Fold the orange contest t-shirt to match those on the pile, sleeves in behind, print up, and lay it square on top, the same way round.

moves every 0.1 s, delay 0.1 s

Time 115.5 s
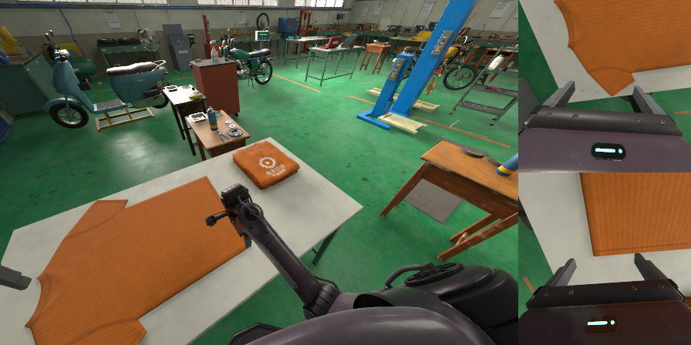C543 R484656330500600500444501583110e543626266 L369603268500600500594500535110e387513198 E480543

hold
Re502500504
R502499499
hold
hold
R501499499
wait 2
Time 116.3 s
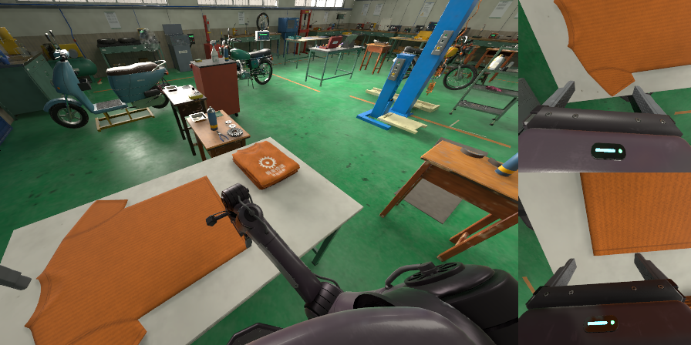C543 R484656330500600500444500583110e544626267 L369602268500600500594500535110e387513198 E480543

L501500500
L501502502501501501500
L501505504503503501500
L501509507504505501500
L501512510505506501500e492514499
L501514513507506501500e490519498
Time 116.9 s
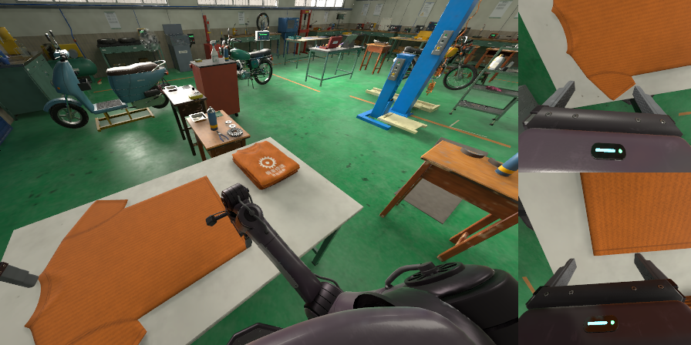C543 R484656330500600500444500583110e544626267 L368606271499600504595500530110e386515198 E480543

L502516516508507502500e489521497
L502518519510508503500e490522497
L504519522511508503500e489528496
L505519525513508504500e490530495
L506518527514507505500e491533495
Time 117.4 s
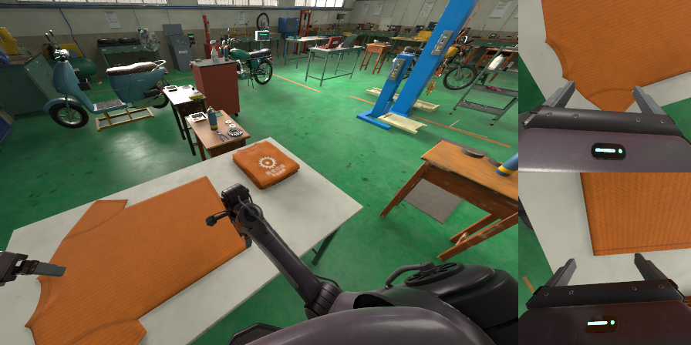C543 R484656330500600500444500583110e544626267 L369616282497597522599500516110e380527195 E480543

L507517529515506505500e492537495
L507515530516505506500e494540494
L508513530516503507500e495544495
L508510530517500507500e498547494
L506508527517497507500e503548493
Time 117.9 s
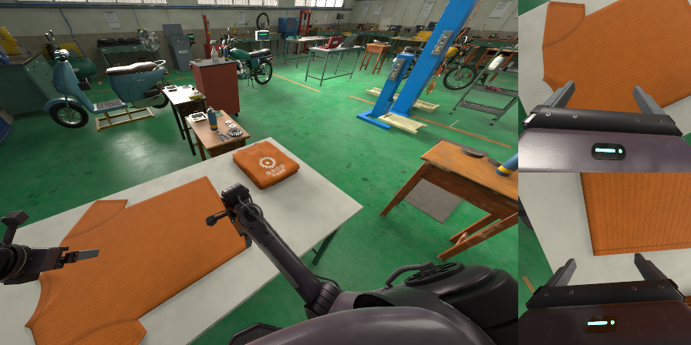C543 R484656330500600500444500583110e544627267 L372625299489587549599508508110e377549192 E480543

R502500499 L505505524516495507500e506549493
L503502520514493507500e510550494
L501502514513489507500e515552494
L500501510512486506500e518551494
L498498505512482502500e523549494
